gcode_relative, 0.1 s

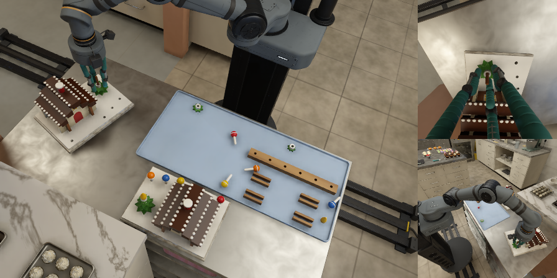R 481 -429 58, 0 0 -100, -48 88 0, 31. Base. Camera 1061 177 1008, -50 -16 -85, -43 90 8

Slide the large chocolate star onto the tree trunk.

G91 G1 X0.0 Y0.1 Z3.0
